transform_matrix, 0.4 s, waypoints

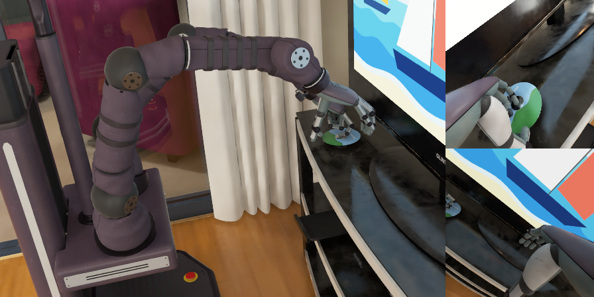R 628 -252 861, 0 0 -100, 100 0 0, 114, tips 15 -24 137, 21 109 141, 4 109 141, -13 110 136, -28 111 118. L 739 113 643, -6 -7 -100, -92 40 2, 29, tips 15 -10 124, 15 -71 123, 7 -36 71, -9 -34 63, -23 -33 56. Camera 179 -1461 1534, 12 87 -47, 97 -19 -12
right matrix: 0.000 1.000 -0.002 0.628 1.000 0.000 0.000 -0.252 0.000 -0.002 -1.000 0.861; gripper: 0.114; thumb: 0.015 -0.024 0.137; index: 0.021 0.109 0.141; middle: 0.004 0.109 0.141; ring: -0.013 0.110 0.136; little: -0.028 0.111 0.118
left matrix: -0.395 -0.917 -0.056 0.739 -0.915 0.398 -0.070 0.113 0.086 0.023 -0.996 0.643; gripper: 0.029; thumb: 0.015 -0.010 0.124; index: 0.015 -0.071 0.123; middle: 0.007 -0.036 0.071; ring: -0.009 -0.034 0.063; little: -0.023 -0.033 0.056

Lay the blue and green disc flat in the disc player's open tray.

right matrix: 0.000 1.000 -0.001 0.628 1.000 0.000 0.000 -0.252 0.000 -0.001 -1.000 0.861
left matrix: -0.327 -0.945 -0.025 0.588 -0.943 0.328 -0.053 0.103 0.058 0.006 -0.998 0.661; gripper: 0.014; thumb: 0.015 -0.013 0.123; index: 0.016 -0.068 0.122
